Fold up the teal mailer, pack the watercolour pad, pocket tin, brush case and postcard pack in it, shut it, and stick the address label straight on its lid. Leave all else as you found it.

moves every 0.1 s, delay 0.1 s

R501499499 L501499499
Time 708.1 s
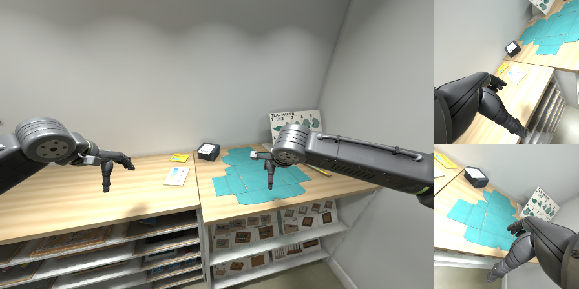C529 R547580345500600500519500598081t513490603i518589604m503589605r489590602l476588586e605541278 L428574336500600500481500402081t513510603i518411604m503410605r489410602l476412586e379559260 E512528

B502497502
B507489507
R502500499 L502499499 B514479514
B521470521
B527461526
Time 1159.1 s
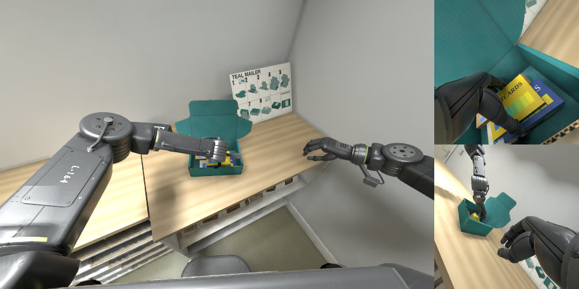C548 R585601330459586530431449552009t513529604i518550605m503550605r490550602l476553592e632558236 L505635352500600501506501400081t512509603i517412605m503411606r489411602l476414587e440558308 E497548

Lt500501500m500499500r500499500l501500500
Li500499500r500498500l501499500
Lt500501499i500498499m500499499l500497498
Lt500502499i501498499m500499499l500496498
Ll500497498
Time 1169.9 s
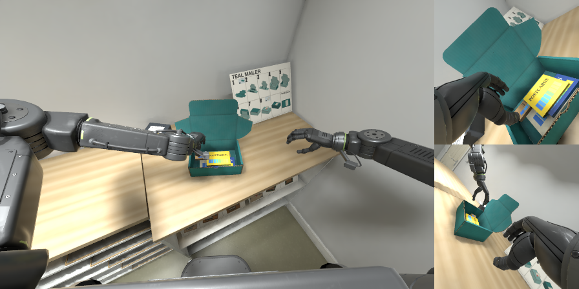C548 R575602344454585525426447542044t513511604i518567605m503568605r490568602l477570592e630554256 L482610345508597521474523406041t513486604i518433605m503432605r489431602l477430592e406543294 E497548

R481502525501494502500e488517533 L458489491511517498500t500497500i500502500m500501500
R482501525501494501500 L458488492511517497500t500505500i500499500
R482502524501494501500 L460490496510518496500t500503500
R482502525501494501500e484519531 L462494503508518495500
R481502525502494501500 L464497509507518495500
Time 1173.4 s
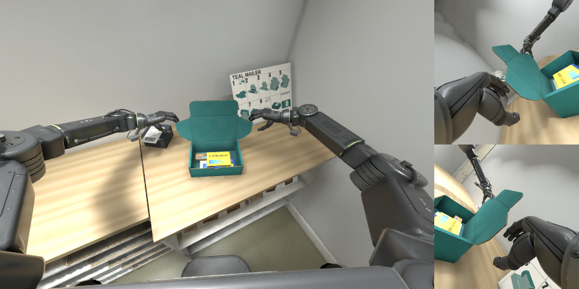C549 R547607377446582519422443526044t513511604i518567605m503568605r490568602l477570592e603576293 L454607373553581525427559466044t513489604i518433605m503432605r489432602l477430592e401556290 E497548

R500499496 L501500496
R499499493 L502500493
R499499489 L503500489
R498499486 L504500485
R498500483 L503500483
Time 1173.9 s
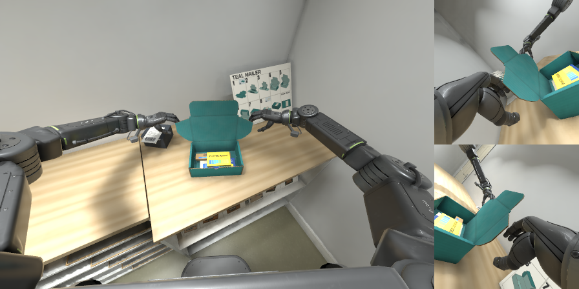C549 R546607374446582519422443526044t513511604i518567605m503568605r490568602l477570592e606576291 L455608370553581525427559466044t513489604i518433605m503432605r489432602l477430592e399555288 E497548

R499500482 L503500481
R499500482 L502499481i500500501
R499500483 L502499481
R498501483e509498492 L503500481500500500500
R497501484 L503501481
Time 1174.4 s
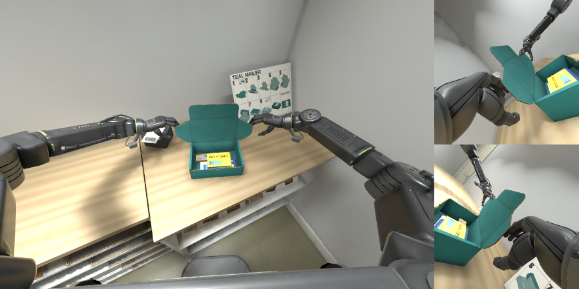C549 R546607368446582519422443527044t513511604i517568605m503568605r490568602l477570592e610576286 L455608364553581525427559465044t513489604i517432606m503432605r489432602l477430592e394554283 E497548

R496502484 L505501482
R495502485 L507502483
R493502485 L509502483
R493503485 L510503484
R494502486 L509503486i501500499
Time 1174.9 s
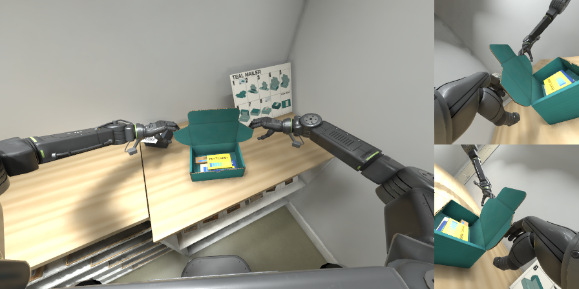C549 R543608362446582519422443527044t513511604i517568605m503568605r490568602l477570592e614576282 L459609357553581525427559465044t513489604i517432606m503432605r489432602l477430592e391554279 E497548

R495502489 L506503490
L503501494
hold
hold
Ri501500500
hold
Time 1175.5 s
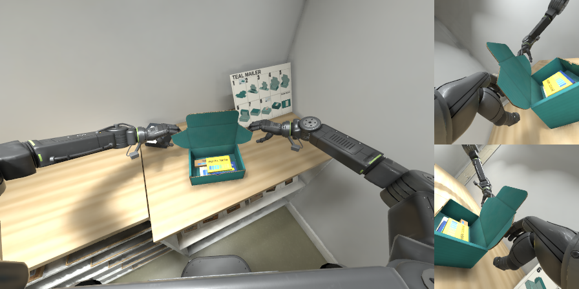C549 R543609360446582519422443527044t513511604i517568605m503568605r490568602l477570592e615576281 L460609355553581525427559465044t513489604i518432605m503432605r489432602l477430592e390555278 E497548

R500499498
R500500498500500501500t500494500i501506500m500505500r500506500l500505500 L500500498500499499500t500506500i500493500m500495500r500495500l500494500
R501500498501502502500t500489500i500513500m500511500r500511500l500508499 L499501498501497498500t500511500i499486500m500489500r500489500l501492499
R501502499502504504500t500487500i500516499m500512500r500512500l500509498 L497502497502493497500t500512500i499483500m500488500r500488500l501491498
R502502499503507506500t500491500i500515499 L495503496504490495500t500509500i499486499l500494498
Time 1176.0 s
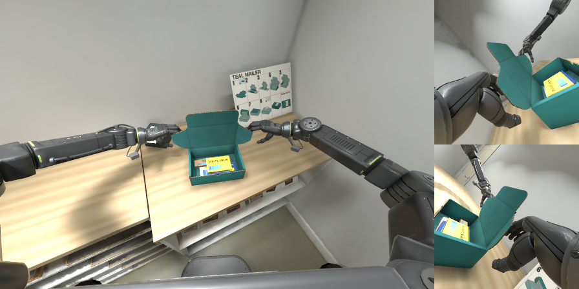C549 R543609360445581520424441528063t513502605i518578605m503577605r489577602l477577591e615577280 L459610355554580527429560464064t512498604i517420605m503423605r489422602l477422591e390556277 E497548

R503504499504509507500i500510498m500504500l500504498e501518487 L494503496505488494500i500492499l500496498
R503504499504510508500 L493504496505487494500i500497499
R504505499504510508500i500501500e498526483 L493505496505486494500i500501500
R503505499504510508500i500498500l500499501 L493505496505485493500i500503500
R504506500505510508500i500496501l500499501e494529482 L494505496505485493500i501504501
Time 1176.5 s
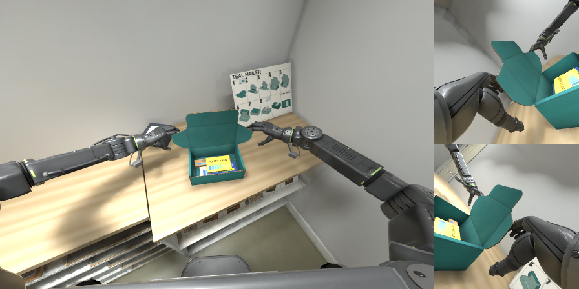C549 R544610361440573533436431534073t513498605i518587604m503581605r489581602l477581589e615584274 L457611355554572544443569455073t512502604i517414604m503419605r489419602l478421590e385565269 E497548

R504505500505511508500i500494501 L494505496506486493500i501504501
R503505499505510508500i500495501l500501500e489532481 L494505495506486493500i501504501
R502504499505510508500 L495505496507486493500i500504501
R501504499506510508500e483534480 L497505496507486494500
R501504499506511508500 L498505496508486494500i500503500
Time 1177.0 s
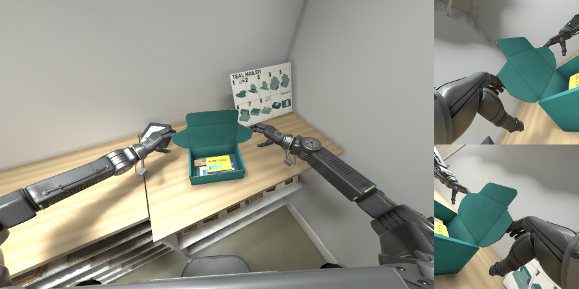C548 R545611361437564545447423537071t513498605i518581605m503581605r489581602l477580590e612596266 L455612354551564558458577452071t512502604i517419605m503419605r489419602l478421590e385579259 E497548

R501505498506511507500e479534480 L498504495508486495500
R501505498507511507500 L497504495508486495500
R500504498507510507500 L497504495509486495500i501500500
R500504499507510507500 L497505495509485494500
R500504499506509507500 L498504496508486495500i501499500
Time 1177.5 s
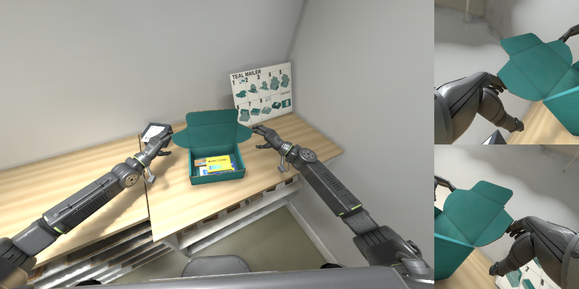C548 R545613362439553559461415536071t513498605i518581605m503581605r489581602l477580590e604608259 L454613353543554573472584454070t512502604i518421605m503419605r489419602l478421590e393599247 E497548

R500504498505508506500 L498503497507488496500
R500502498503506504500 L498502498505492497500i500499500
L499501498503495498500
hold
hold
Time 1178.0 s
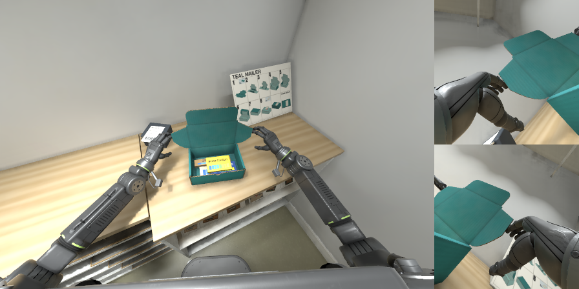C548 R545614362441547566468412535071t513498605i518581605m503581605r489581602l477580590e598613255 L453614353536547580481588457071t512502604i518419605m503419605r489419602l477421590e401609241 E497548

hold
hold
R499500500 L502499499
R498500501 L503498498
R497500502 L505498497i499500500
R496500502 L506498495
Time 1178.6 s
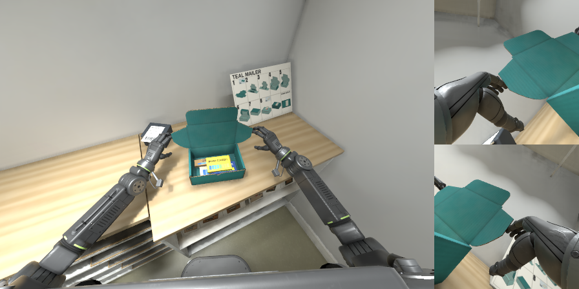C548 R545614362441547566469412535071t513498605i518581605m503581605r489581602l477580590e598613255 L454614353536547580481588457071t512502604i517420605m503419605r489419602l477421590e402610241 E497548

R496500500 L507499493
R496500497 L506499492i501499500
R496499494 L506499491
R495499492 L506499491i502499500
R495499492 L508499492
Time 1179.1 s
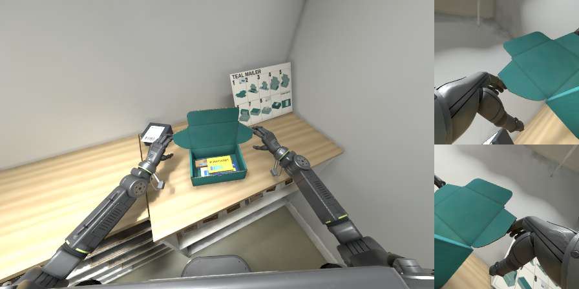C548 R543614362441547566469412535071t513498605i517581605m503581605r489581602l477580590e597614255 L456614351536547580481588457071t512502604i516420605m503419605r489419602l477420590e405612238 E497548

R495499492 L508499492
R495500492 L507499492i502499500
R495500492i501499500 L507500492i503499500
R495500492 L507500492
R495500493 L507500492
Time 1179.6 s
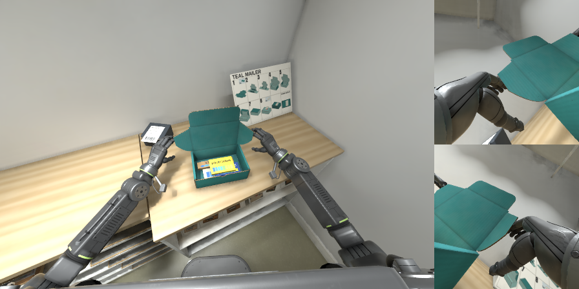C548 R541614359441547566469412535070t513498605i517580605m503581605r489581602l477580590e597614253 L459614347536547580481588457071t512502604i517419605m503419605r489419602l477420590e407614235 E497548

R496500494 L506500493
Ri501500501 L506500495
R498500497
Ri501500501e502498501 L503499498
hold
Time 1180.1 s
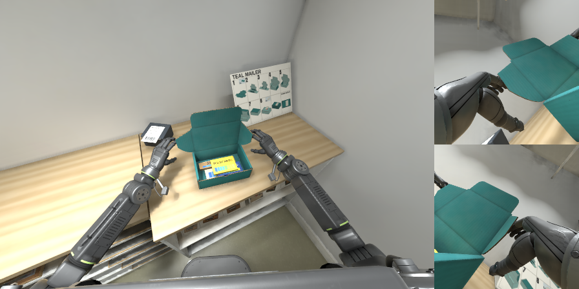C548 R540614357441547565469412535070t513498605i518581606m503581605r489581602l477580590e597615252 L460614346536547580481588457071t512502604i518419605m503419605r489419602l477420590e409615233 E497548

Ri501500500
hold
Ri501500499
R501501498t500494499i501505499m500507500r500507500l499506497 L502502497500499501500t500505500i501497501m500494500r500494500l499494497
R503505497t500492499i501508499m500509500r500509500l500506497 L504506493500497501500t500508499i501491499m500491500r500491500l500494497
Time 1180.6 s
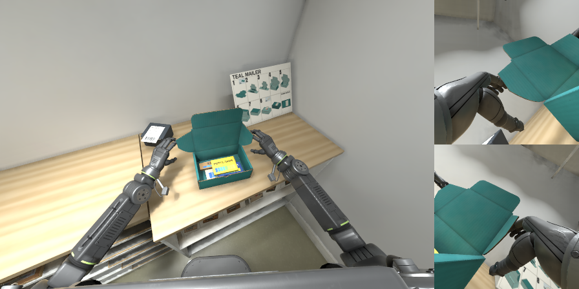C548 R540614357441547565469412535072t513497604i518581606m503582605r489582602l477581589e598614251 L461614346536547581481588457073t512503604i518418606m503418605r489418602l477419589e410615233 E497548

R503506496i500509499l500506497 L505507491500496500500i501492498
Ri500507498l500504498 L505506492500496500500i501493497l499495497
Ri500505498 L505503494500497500500i501495498
L506501495i501495498
R499500499 L507500495500498501500i501496498
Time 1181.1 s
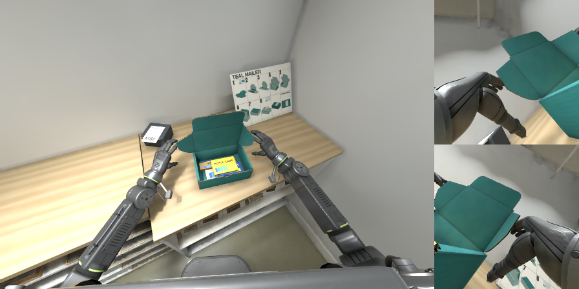C548 R541616356441547565469412535081t513490603i518592603m503589605r489590602l477588586e597615251 L462616343533547582483588456081t512510603i518409603m503411605r489410602l477415587e416619228 E497548

Ri500501499 L508500495500498501500
Ri500500499 L508500494500498501500i501498499
L508500494500498501500i501498499
Ri500501500 L508500494500498500500i501499499
L508499495501498500500
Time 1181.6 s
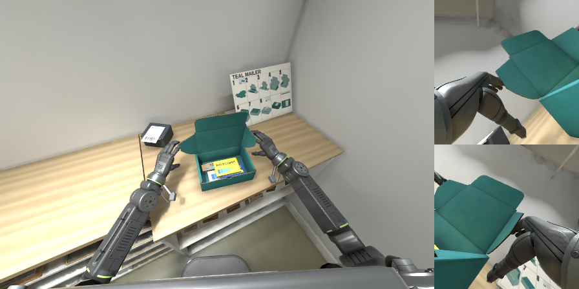C548 R541616356441547565469412535081t513490603i517589604m503589605r489590602l477588586e597615251 L465616341530547583484588455081t512510603i517410604m503411605r489410602l477415587e423622225 E497548

R499499499i501502499 L509500496i502499500
L509500496500498501500
Ri501500500 L509500496
R498499498i502500500 L508499495500498501500i503499500
Ri503500500 L508499496
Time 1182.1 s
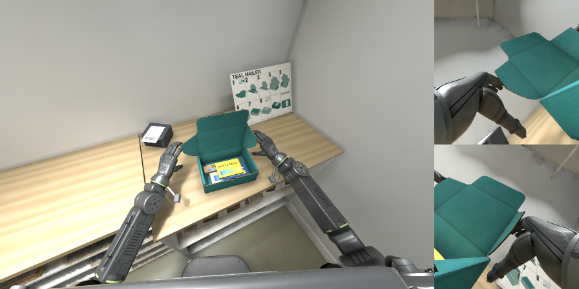C548 R541616356441547566469412535081t513490603i515590604m503589605r489590602l477588586e597615250 L468616340528547584486588455081t512510603i517409604m503411605r489410602l477414587e429624223 E497548

R498500498 L507499497
R499500498i504500500 L506500498i503500500
Ri504499500
R499499498501499499500i504497501 Li503500500
R498499498i505496502
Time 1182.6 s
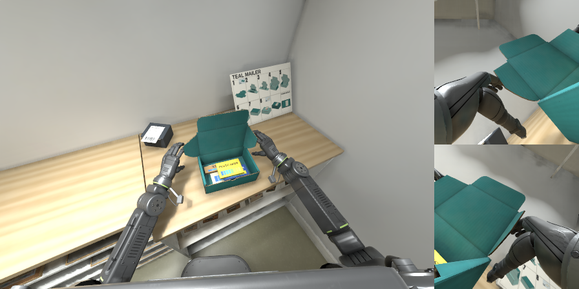C548 R541616356441547566469412535081t513490603i515589603m503589605r489590602l477588586e596615250 L470616339528547584486588456081t512510603i518411604m503411605r489410602l477414587e432625222 E497548

Ri505495502
Ri505494502
R499500499i505493502 L500500500500499501500
R504500502500501499500i506492502 L498500501500496501500
R510500506500503499500i506491503 L496500502499494501500
R516499509500505499500i505490503 L494500503499492501500
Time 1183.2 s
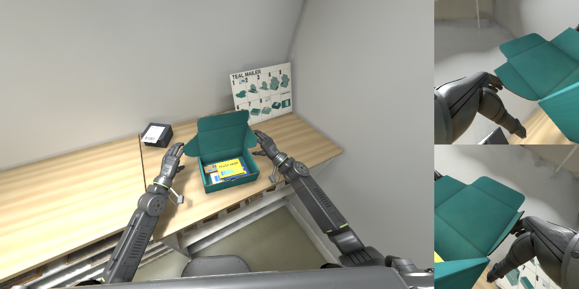C548 R543616358442547567470412536081t513490603i520581606m503589605r489590602l477588586e597615251 L469616340524547585487588455081t512510603i519410604m503411605r489410602l477414587e435625221 E497548

R519499510500506499500i502492502 L493500503500491500500
R520499508500507499500i501497500 L493500501500488500500
R518500507501507500500i501501499 L493501499500486500500i500500499
R517499505501508500500i500504499 L493501498500485501500i499500500
R516499504501508500500i497508499e500501497 L494500498500485501500i498500500
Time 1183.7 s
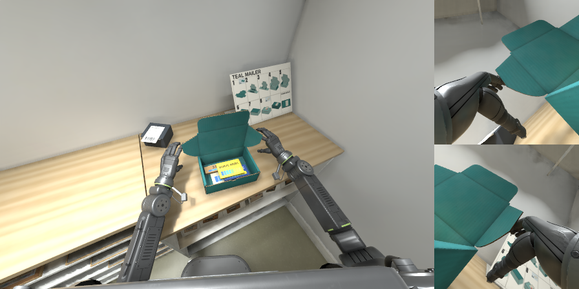C548 R549616361448547571473412538081t513490603i522578607m503589605r489590602l477588586e596616250 L466616340512547588494588453081t512510603i520410604m503411605r489410602l477414587e450627218 E497548

R514500498500507500500i496510498 L496500496500488500500
R511501491500505500500i497509498 L498500493500491500500
R509501484500504500500i498505498 L500500491500493500500
R506500482500503500500 L501500490500494500500
R504499486
